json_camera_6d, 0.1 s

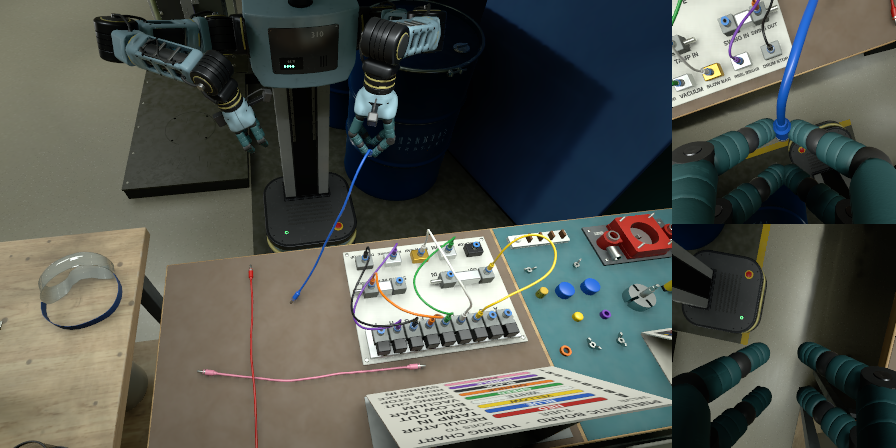R -203 -210 1002, 23 45 86, 35 79 -51, 18, tips 19 -17 131, 19 17 131, -19 17 132, -19 -17 131. L 75 -170 854, -5 68 73, -98 -17 9, 5, tips 18 9 130, 19 -12 130, -19 -5 130, -19 5 130. Base. Camera 1786, 3 -57 -82
{"right": {"position": [-0.203, -0.210, 1.002], "rotation": [0.907, -0.421, -0.025, 0.351, 0.787, -0.508], "gripper": 0.018, "thumb": [0.019, -0.017, 0.131], "index": [0.019, 0.017, 0.131], "middle": [-0.019, 0.017, 0.132], "ring": [-0.019, -0.017, 0.131]}, "left": {"position": [0.075, -0.170, 0.854], "rotation": [-0.187, 0.715, -0.674, -0.981, -0.172, 0.091], "gripper": 0.005, "thumb": [0.018, 0.009, 0.130], "index": [0.019, -0.012, 0.130], "middle": [-0.019, -0.005, 0.130], "ring": [-0.019, 0.005, 0.130]}, "base": [0.000, 0.000, 0.000]}

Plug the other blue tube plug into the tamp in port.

{"right": {"position": [-0.203, -0.210, 1.002], "rotation": [0.907, -0.421, -0.024, 0.351, 0.787, -0.508], "gripper": 0.018, "thumb": [0.019, -0.017, 0.131], "index": [0.019, 0.017, 0.131], "middle": [-0.019, 0.017, 0.132], "ring": [-0.019, -0.017, 0.131]}, "left": {"position": [0.075, -0.171, 0.854], "rotation": [-0.188, 0.715, -0.674, -0.981, -0.172, 0.090], "gripper": 0.000, "thumb": [0.018, -0.011, 0.119], "index": [0.019, 0.023, 0.107], "middle": [-0.019, 0.026, 0.107], "ring": [-0.019, -0.026, 0.107]}, "base": [0.000, 0.000, 0.000]}
